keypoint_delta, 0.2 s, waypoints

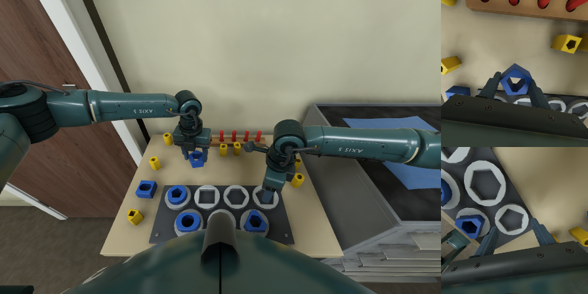R 147 448 262, 0 100 0, 36 0 93, 68. L -86 441 379, 0 100 0, 99 0 -15, 56. Base. Head 0 46. Camera 512, 0 72 70, 100 0 0

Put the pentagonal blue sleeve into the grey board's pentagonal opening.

R532500555482500509518500491 L553500470490500518510500482 B500500500
